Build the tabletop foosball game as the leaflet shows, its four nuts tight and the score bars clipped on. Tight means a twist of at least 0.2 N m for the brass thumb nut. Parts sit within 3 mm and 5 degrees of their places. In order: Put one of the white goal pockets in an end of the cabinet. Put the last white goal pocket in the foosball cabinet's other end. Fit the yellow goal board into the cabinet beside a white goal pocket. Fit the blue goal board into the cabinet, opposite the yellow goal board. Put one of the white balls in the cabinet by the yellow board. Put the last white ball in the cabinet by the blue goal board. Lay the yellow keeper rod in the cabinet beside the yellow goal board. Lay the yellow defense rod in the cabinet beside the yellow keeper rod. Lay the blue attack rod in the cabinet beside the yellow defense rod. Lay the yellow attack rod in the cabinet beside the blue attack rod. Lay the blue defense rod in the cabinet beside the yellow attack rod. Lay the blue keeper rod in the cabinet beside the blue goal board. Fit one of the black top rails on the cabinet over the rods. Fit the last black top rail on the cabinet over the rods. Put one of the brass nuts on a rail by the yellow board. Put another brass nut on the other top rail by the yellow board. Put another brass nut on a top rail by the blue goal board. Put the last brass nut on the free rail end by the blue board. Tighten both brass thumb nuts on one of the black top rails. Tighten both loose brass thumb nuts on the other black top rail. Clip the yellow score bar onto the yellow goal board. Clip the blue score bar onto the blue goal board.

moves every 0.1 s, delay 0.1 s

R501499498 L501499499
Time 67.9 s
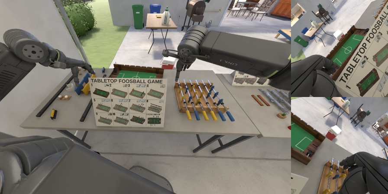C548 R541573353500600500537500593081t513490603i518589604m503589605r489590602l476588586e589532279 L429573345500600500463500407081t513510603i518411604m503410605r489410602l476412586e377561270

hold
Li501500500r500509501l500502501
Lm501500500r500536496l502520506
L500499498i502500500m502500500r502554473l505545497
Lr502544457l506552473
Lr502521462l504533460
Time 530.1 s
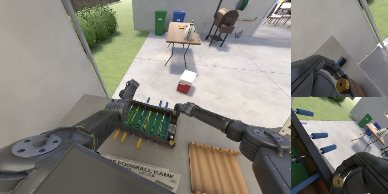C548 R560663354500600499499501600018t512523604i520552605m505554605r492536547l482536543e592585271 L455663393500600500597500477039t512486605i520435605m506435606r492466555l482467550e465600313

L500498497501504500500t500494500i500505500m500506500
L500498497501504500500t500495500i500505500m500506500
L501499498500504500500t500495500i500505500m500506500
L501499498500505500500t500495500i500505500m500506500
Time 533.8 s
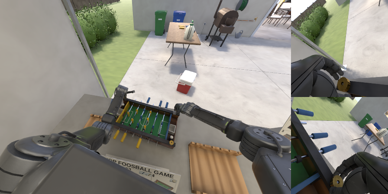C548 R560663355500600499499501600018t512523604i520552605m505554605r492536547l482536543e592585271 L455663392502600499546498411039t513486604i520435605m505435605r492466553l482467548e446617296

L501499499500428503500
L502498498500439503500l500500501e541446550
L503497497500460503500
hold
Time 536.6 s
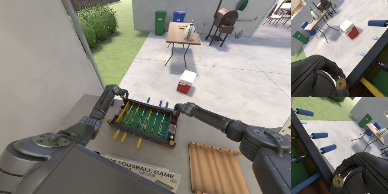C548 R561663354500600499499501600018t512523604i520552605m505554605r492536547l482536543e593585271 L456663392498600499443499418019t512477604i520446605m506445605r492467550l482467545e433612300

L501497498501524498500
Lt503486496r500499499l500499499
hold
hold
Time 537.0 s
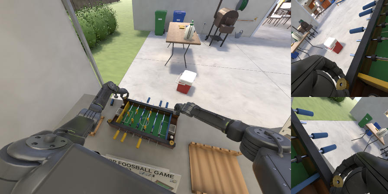C548 R561663354500600499499501600018t512523604i520552605m505554605r492536547l482536543e593585271 L455663392500600500422500438019t512477604i520446605m506445605r492466548l482466543e432606306

hold
L501498498r499499499l500499500
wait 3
L501498498500498500500t502491498i499505499m500504499r500499500
L501497498500494500500t500499500i500501500m500501500r501500500
L501497498500487500500t500501500i500499500m500499500r500501500
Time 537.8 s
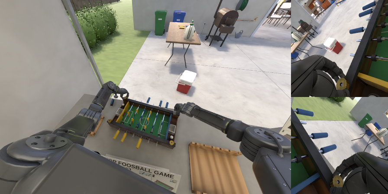C548 R561663354500600499499501600018t512523604i520552605m505554605r492536547l482536543e593585271 L455663392501600500422500438019t512477604i520446605m506445605r491464547l482464543e432606307

L501496499500478501500t500501500i500499500m500498500
L501497498500461501500t500502500i500498500m500498500r499500500
L501497498500446501500t500502500i500497500m500498500
L501497499501434500500t500507500i500492500m500493500r500500502l500501502
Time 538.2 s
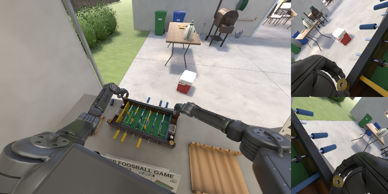C548 R561663354500600499499501600018t512523604i520552605m505554605r492536547l482536543e592585271 L455662392500600499443499418024t512479604i520444605m506443605r491465547l482464543e431609303

Rt502514496 L501497499502429500500m500493500r500501505l500501503e540524483
L500497500502426501500i500494500m500494500l501502504
L500497500502426501500m500498500l500501502
L500498500501426502500r500500502l501502503
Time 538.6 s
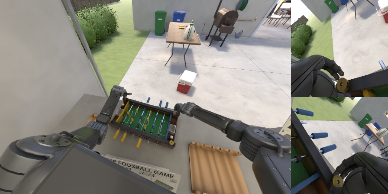C548 R561663355500600499499501600018t512523604i520552605m505554605r492536547l482536543e592585271 L455662392501600498517498401037t512486604i520436605m506435605r491466552l482466546e440617296

L500499499501426502500
L501499499500428502500r500500502l501501502
L501499499500431503500
L502498498500449503500r500500502l500500501
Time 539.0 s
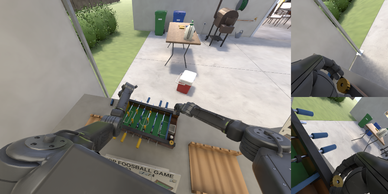C548 R560663355500600500499500600018t513523604i520552605m505554605r492536547l482536543e592585271 L454663393502600499583498445038t512486604i520435605m506435605r491466554l482468549e458613303

L503496497
L502496496500488502500
hold
hold
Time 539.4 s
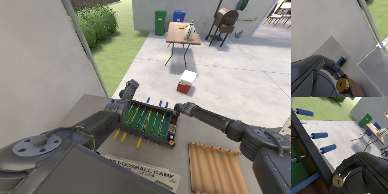C548 R560663354500600500499500600018t513523604i520552605m505554605r492536547l482536543e592585271 L455663393500600500597500477038t512486604i520435605m506436605r491466555l482468550e465601313

hold
L500498498500502500500t501495500i499505500m500504500
L500498498500503500500m500505500
L500499498500504500500t500495500i500505500m500505500
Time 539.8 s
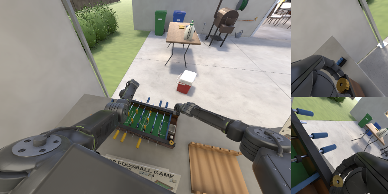C548 R560663354500600499499501600018t513523604i520552605m505554605r492536547l482536543e592585271 L455662393500600500597500477034t512484605i520438605m506437605r491466555l482468550e465600313

L501499498500504500500t500496500i500505500m500505500
L501499498501504500500t500496500i500505500m500505500
L501498498501505500500t500496500i500505500m500505500
L500498498500506500500t500496500i500505500m499500500
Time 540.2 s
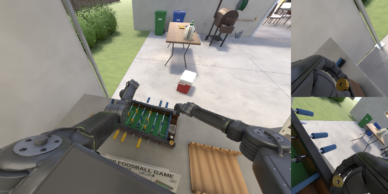C548 R560663354500600499499501600018t513523604i520552605m505554605r492536547l482536543e592585271 L455663393500600500596500472023t513479605i520444605m506443605r491466555l482468550e464602312

L501498498500510500500t500495500i500501500m500499500
L501499498500525500500t500498499i500502499m500503499
L500500497500542500500t500493498i499504498m500507498r500500499l500499499e485534467
L499500497500555500500t501490497i499507498m500508498r500500497l501500498
